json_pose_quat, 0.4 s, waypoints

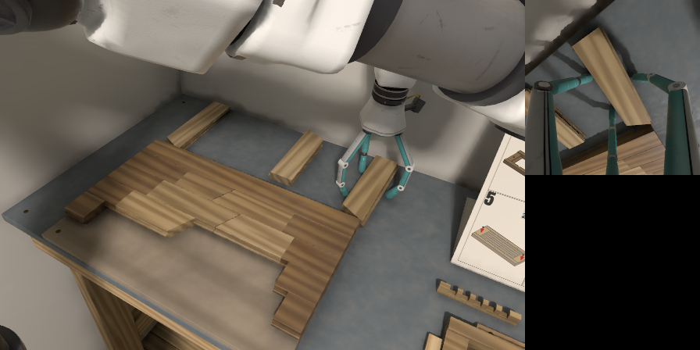R 500 -491 12, 0 0 -100, -100 -7 0, 88, tips 0 -50 199, 44 25 200, -44 25 200. Base. Camera -146 -335 563, 76 7 -65, 12 -99 3
{"arm": {"position": [0.500, -0.491, 0.012], "rotation": [0.001, -0.731, 0.683, 0.001], "gripper": 0.088, "thumb": [0.000, -0.050, 0.199], "index": [0.044, 0.025, 0.200], "middle": [-0.044, 0.025, 0.200]}, "base": [0.000, 0.000, 0.000]}

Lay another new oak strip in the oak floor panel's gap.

{"arm": {"gripper": 0.056, "thumb": [0.000, -0.038, 0.199], "index": [0.027, 0.016, 0.199], "middle": [-0.033, 0.019, 0.200]}}
